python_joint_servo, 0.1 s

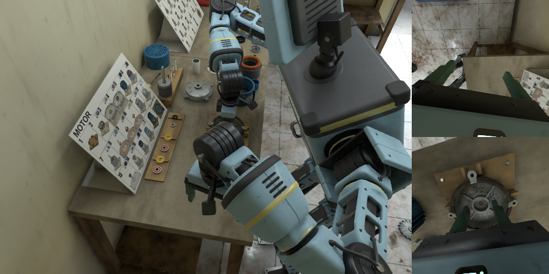R joints 132 42 -116 140 88 -71 111, 317 -161 56, 0 0 -100, 26 97 0, 50. L joints 144 60 -92 111 113 -107 -66, 422 308 281, 0 0 -100, 87 -50 0, 110. Torso joints 423. Base. Camera 480 681 927, -6 -67 -74, -100 9 1
right.servo_j([2.311, 0.726, -2.022, 2.445, 1.534, -1.240, 1.934])
right.gripper.move(0.050)
left.servo_j([2.518, 1.051, -1.602, 1.930, 1.965, -1.862, -1.158])
left.gripper.move(0.110)
torso.move(0.423)
base.move(0.000, 0.000, 0.000)

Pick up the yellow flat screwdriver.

right.servo_j([2.415, 0.793, -1.946, 2.437, 1.704, -1.307, 1.749])
left.servo_j([2.518, 1.049, -1.602, 1.930, 1.965, -1.862, -1.158])
